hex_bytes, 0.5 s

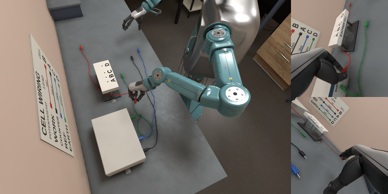R -45 707 929, -30 94 -17, -81 -34 -48, 96, tips 15 -12 123, 21 106 124, 4 106 125. L -10 730 406, -7 96 -27, 97 0 -24, 2, tips 18 -34 124, 16 -56 125, 7 -45 62. Base. Camera 1711, 5 87 50, 100 -6 0

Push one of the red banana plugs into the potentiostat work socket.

80080080080080080000080080080080080080080080080082C8C07CA8347F989CFFF7EC80280380080080080080180E800800800
